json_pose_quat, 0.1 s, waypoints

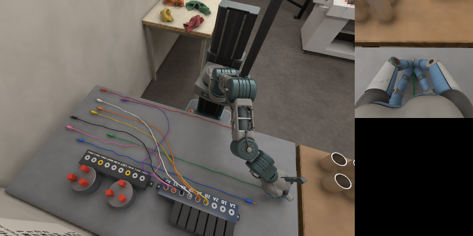R 601 474 30, -6 67 -74, 76 -46 -47, 8, tips 0 -12 157, 13 0 158, 0 15 159, -16 0 159. Base. Camera 929 117 806, -52 -22 -83, -42 91 2
{"arm": {"position": [0.601, 0.474, 0.030], "rotation": [0.337, -0.844, -0.398, -0.124], "gripper": 0.008, "thumb": [0.000, -0.012, 0.157], "index": [0.013, 0.000, 0.158], "middle": [0.000, 0.015, 0.159], "ring": [-0.016, 0.000, 0.159]}, "base": [0.000, 0.000, 0.000]}

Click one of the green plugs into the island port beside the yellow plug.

{"arm": {"rotation": [0.335, -0.848, -0.393, -0.122], "gripper": 0.000, "middle": [0.000, 0.011, 0.157], "ring": [-0.011, 0.000, 0.157]}}
